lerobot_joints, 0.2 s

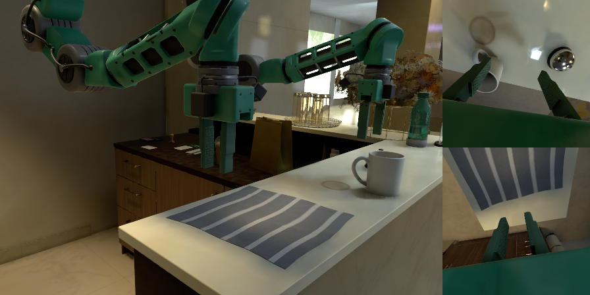R joints 2 -39 84 63 127 139 41, 409 -253 354, 0 0 -100, 99 -11 0, 32. L joints 4 2 57 50 125 141 113, 531 276 361, 0 -1 -100, 14 99 -1, 95. Torso joints 613. Base. Camera 734 -697 515, -56 80 -22, 81 58 2
{"right_j1.pos": 2.3, "right_j2.pos": -38.7, "right_j3.pos": 84.3, "right_j4.pos": 62.7, "right_j5.pos": 126.8, "right_j6.pos": 138.9, "right_j7.pos": 40.8, "right_grip.pos": 30, "left_j1.pos": 4.4, "left_j2.pos": 2.5, "left_j3.pos": 57.1, "left_j4.pos": 49.6, "left_j5.pos": 125.5, "left_j6.pos": 141.3, "left_j7.pos": 112.7, "left_grip.pos": 92, "t1.pos": 613.4, "forward.pos": 0.0, "left.pos": 0.0, "turn_left.pos": 0.0}

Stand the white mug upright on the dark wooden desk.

{"right_j1.pos": 2.4, "right_j2.pos": -38.7, "right_j3.pos": 84.4, "right_j4.pos": 62.6, "right_j5.pos": 126.9, "right_j6.pos": 138.9, "right_j7.pos": 40.8, "right_grip.pos": 30, "left_j1.pos": 0.1, "left_j2.pos": 11.0, "left_j3.pos": 50.6, "left_j4.pos": 46.4, "left_j5.pos": 127.8, "left_j6.pos": 138.2, "left_j7.pos": 119.2, "left_grip.pos": 100, "t1.pos": 613.4, "forward.pos": 0.1, "left.pos": -0.1, "turn_left.pos": 0.0}
